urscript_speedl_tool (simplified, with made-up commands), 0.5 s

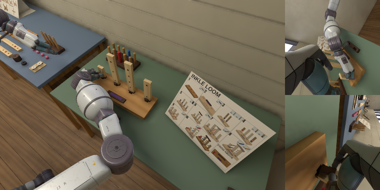R -308 774 749, 57 49 66, -81 20 55, 9, tips 26 36 134, 27 75 136, 9 56 78. L -520 557 720, 44 82 38, -75 10 66, 37, tips 21 -19 153, 21 -97 155, 9 -54 93. Base. Camera 1637, -2 81 59, 100 3 0

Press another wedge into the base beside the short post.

right: speedl(in_tool([0.012, 0.006, 0.016, 0.00, 0.00, 0.01]), a=5)
right: rq_move(255)
right: set_thumb([0.000, 0.000, 0.000])
right: set_index([0.000, 0.000, 0.000])
right: set_middle([0.000, 0.000, 0.000])
left: speedl(in_tool([0.000, 0.000, 0.000, 0.00, 0.00, 0.00]), a=5)
left: rq_move(177)
left: set_thumb([0.000, 0.000, 0.000])
left: set_index([0.000, 0.000, 0.000])
left: set_middle([0.000, 0.000, 0.000])
set_base([0.000, 0.000, 0.000])
